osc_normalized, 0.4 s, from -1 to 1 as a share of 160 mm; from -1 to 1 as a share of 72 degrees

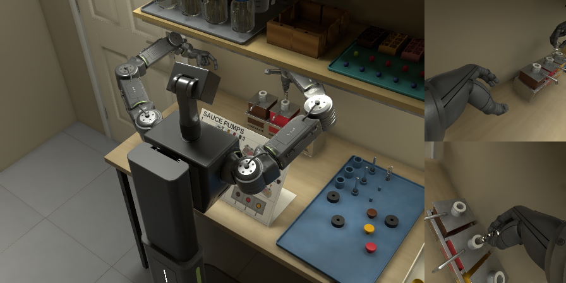R 622 -2 261, 0 0 -100, 90 43 0, 9, tips 14 27 105, 21 47 106, 6 50 105, -8 36 47, -18 35 43. L 580 359 243, -16 -62 -76, -97 26 0, 49, tips 13 -8 104, 20 -70 106, 5 -70 106, -8 -34 55, -18 -33 50. Base. Camera -767 -805 1391, 56 50 -66, 62 -78 -6

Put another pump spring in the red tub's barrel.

[0.000, 0.004, -0.046, 0.000, 0.000, 0.000, 1.00, 0.000, 0.000, 0.000, 0.000, 0.000, 0.000, 0.000, 0.000, 0.000, 0.000, 0.000, 0.000, 0.000, 0.000, 0.000, 0.000, 0.000, 0.000, 0.000, 0.000, 0.000, -0.21, 0.000, 0.000, 0.000, 0.000, 0.000, 0.000, 0.000, 0.000, 0.000, 0.000, 0.000, 0.000, 0.000, 0.000, 0.000, 0.000, 0.000, 0.000]
